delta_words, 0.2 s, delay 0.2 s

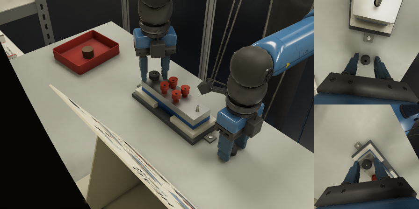R -3 534 707, -1 100 -1, 98 1 18, 42. L 174 592 512, 0 100 0, 76 0 65, 46. Base. Camera 608, 1 67 74, 100 -1 0

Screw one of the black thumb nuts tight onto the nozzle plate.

R down 1 away 1 tipaway 0 close 5 L right 0 B500500500
